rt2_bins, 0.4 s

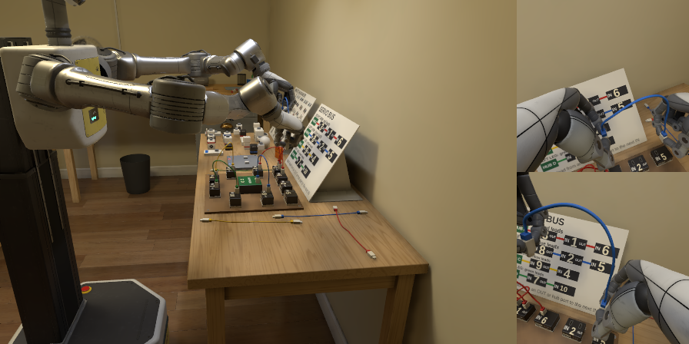R 719 -63 957, 0 41 -91, 100 -4 -2, 0, tips 18 40 122, 19 63 123, 7 49 68, -11 46 60. L 722 53 1043, 0 -32 -95, -100 -5 2, 0, tips 18 -38 122, 19 -61 123, 7 -48 68, -11 -46 60. Base. Camera 488 -1171 1285, 12 93 -35, 99 -12 1

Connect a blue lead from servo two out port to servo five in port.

0 141 123 72 127 129 128 255 128 128 128 128 128 128 128 128 128 128 128 128 140 129 76 120 129 129 255 128 128 128 128 128 128 128 128 128 128 128 128 128 128 128
